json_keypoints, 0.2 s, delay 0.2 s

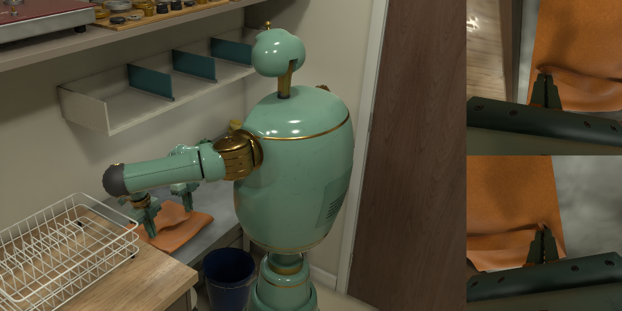R 401 56 897, -21 7 -98, 0 -100 -7, 4. L 398 248 897, -21 -7 -98, 0 -100 7, 2. Base. Camera -634 1103 1919, 54 -69 -48, -79 -61 -1
{"right": {"points": [425.5, 47.4, 1014.5, 400.9, 67.5, 898.1, 400.8, 43.7, 896.5]}, "left": {"points": [423.1, 256.2, 1014.3, 398.3, 236.3, 898.1, 398.3, 258.7, 896.4]}, "base": [0.0, 0.0, 0.000]}

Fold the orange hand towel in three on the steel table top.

{"right": {"points": [418.4, 45.9, 1033.8, 393.8, 66.6, 917.5, 393.8, 41.6, 915.8]}, "left": {"points": [417.0, 258.7, 1034.2, 392.1, 240.1, 917.8, 392.1, 260.1, 916.4]}}
